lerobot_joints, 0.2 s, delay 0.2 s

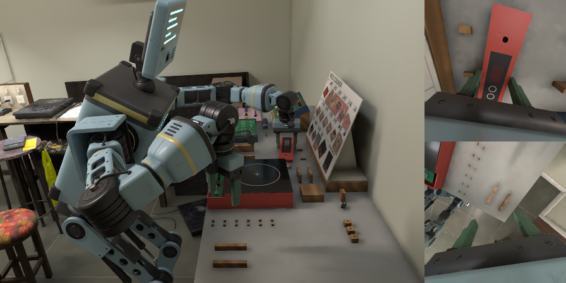R joints 122 74 -67 117 103 -111 1, 408 -380 197, -1 0 -100, 70 -71 -1, 80. L joints 113 35 -83 68 83 -90 -65, 635 278 26, 0 0 -100, -99 14 0, 59. Torso joints 361. Base. Camera 482 -1143 673, -11 91 -39, 99 9 -7
{"right_j1.pos": 122.4, "right_j2.pos": 73.9, "right_j3.pos": -67.5, "right_j4.pos": 117.4, "right_j5.pos": 102.7, "right_j6.pos": -111.5, "right_j7.pos": 1.3, "right_grip.pos": 73, "left_j1.pos": 112.6, "left_j2.pos": 35.0, "left_j3.pos": -82.7, "left_j4.pos": 68.1, "left_j5.pos": 82.8, "left_j6.pos": -90.4, "left_j7.pos": -65.3, "left_grip.pos": 53, "t1.pos": 360.6, "forward.pos": 0.0, "left.pos": 0.0, "turn_left.pos": 0.0}

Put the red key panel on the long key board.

{"right_j1.pos": 122.4, "right_j2.pos": 74.0, "right_j3.pos": -67.5, "right_j4.pos": 117.5, "right_j5.pos": 102.7, "right_j6.pos": -111.5, "right_j7.pos": 1.3, "right_grip.pos": 73, "left_j1.pos": 114.6, "left_j2.pos": 35.3, "left_j3.pos": -81.6, "left_j4.pos": 69.2, "left_j5.pos": 83.6, "left_j6.pos": -93.2, "left_j7.pos": -64.5, "left_grip.pos": 45, "t1.pos": 360.7, "forward.pos": 0.0, "left.pos": 0.0, "turn_left.pos": 0.0}
